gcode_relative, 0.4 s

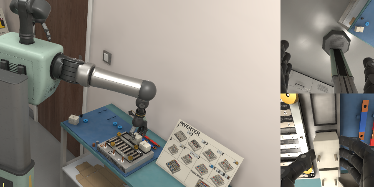R 375 -512 108, -1 0 -100, 90 -43 -1, 37, tips 0 -28 145, 23 27 147, 0 27 147, -23 27 147. L 438 209 547, 0 0 -100, 0 -100 0, 126, tips 0 76 145, 23 -74 147, 0 -74 147, -23 -74 147. Base. Camera -1084 -878 1239, 84 22 -49, 33 -93 14

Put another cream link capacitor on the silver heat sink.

T1 G91 G1 X-0.3 Y0.0 Z-10.3 A0.0 B0.0 C0.0 S21.6
